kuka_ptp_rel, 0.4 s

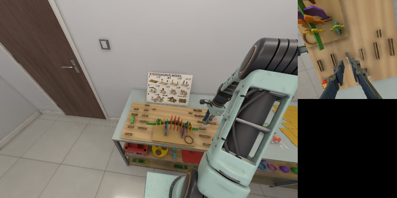R joints 23 34 -3 104 3 41 -117, 471 -215 124, 1 0 -100, 100 -2 1, 22. Torso joints 353. Base. Camera 2 145 735, 73 9 -68, 12 -99 0

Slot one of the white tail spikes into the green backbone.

PTP_REL {A1 0.14, A2 1.12, A3 0.16, A4 0.13, A5 0.03, A6 -1.25, A7 -0.04}
